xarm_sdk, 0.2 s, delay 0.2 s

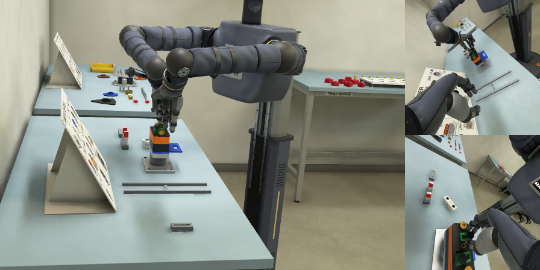R 399 -20 1010, 0 0 -100, -85 -53 0, 17, tips 15 30 124, 24 62 126, 7 63 125, -10 41 66, -21 40 59. L 582 291 1088, 0 0 -100, 34 94 0, 26, tips 14 -26 124, 24 -67 125, 6 -67 125, -10 -40 66, -22 -39 60. Base. Camera 1465 1550 1490, -60 -76 -27, -79 60 8
right.set_servo_cartesian([399.2, -20.0, 1009.9, 179.8, 0.0, -58.2])
right.set_gripper_position(153)
right.move_thumb(14.8, 30.4, 124.4)
right.move_index(24.3, 62.1, 125.7)
right.move_middle(6.8, 63.1, 125.3)
right.move_ring(-9.8, 40.6, 66.2)
right.move_little(-21.0, 39.6, 59.1)
left.set_servo_cartesian([581.7, 290.9, 1087.7, -180.0, 0.2, 159.9])
left.set_gripper_position(231)
left.move_thumb(14.4, -26.2, 124.0)
left.move_index(23.7, -67.4, 125.2)
left.move_middle(6.1, -67.3, 125.0)
left.move_ring(-10.1, -40.0, 65.8)
left.move_little(-21.6, -38.7, 59.8)
base.move(0.0, 0.0, 0.0)

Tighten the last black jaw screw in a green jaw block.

right.set_servo_cartesian([399.2, -19.8, 1009.3, 179.8, 0.0, -59.4])
right.set_gripper_position(89)
right.move_thumb(14.8, 31.5, 124.5)
right.move_index(24.2, 52.6, 125.7)
right.move_middle(5.8, 61.2, 125.4)
right.move_ring(-9.9, 40.8, 65.8)
right.move_little(-20.8, 39.6, 59.1)
left.set_servo_cartesian([581.6, 290.8, 1087.7, -180.0, 0.2, 159.9])
left.set_gripper_position(233)
left.move_thumb(14.3, -26.0, 123.9)
left.move_index(23.7, -67.3, 125.2)
left.move_middle(6.0, -66.8, 125.2)
left.move_ring(-10.2, -39.9, 65.8)
left.move_little(-21.4, -38.7, 59.8)
base.move(0.1, 0.1, 0.0)
